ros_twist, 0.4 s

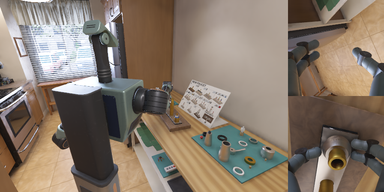R 677 -119 904, 1 0 -100, 81 -59 1, 48, tips 0 -33 131, 12 32 132, -12 32 132. L 458 327 796, 69 13 -72, -71 -8 -70, 60, tips 0 39 145, 12 -38 147, -12 -38 146. Base. Camera -434 -426 1498, 84 40 -37, 42 -91 -5

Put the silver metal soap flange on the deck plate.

right_twist: {linear: {x: -0.001, y: 0.000, z: 0.001}, angular: {x: 0.00, y: 0.00, z: 0.00}}
right_gripper: {position: 0.057}
right_thumb: {thumb_x: 0.000, thumb_y: 0.000, thumb_z: 0.000}
right_index: {index_x: 0.000, index_y: 0.010, index_z: 0.009}
right_middle: {middle_x: 0.000, middle_y: 0.000, middle_z: 0.000}
left_twist: {linear: {x: 0.000, y: 0.000, z: 0.000}, angular: {x: 0.00, y: 0.00, z: 0.00}}
left_gripper: {position: 0.060}
left_thumb: {thumb_x: 0.000, thumb_y: 0.000, thumb_z: 0.000}
left_index: {index_x: 0.000, index_y: 0.000, index_z: 0.000}
left_middle: {middle_x: 0.000, middle_y: 0.000, middle_z: 0.000}
cmd_vel: {linear: {x: 0.000, y: 0.000}, angular: {z: 0.000}}
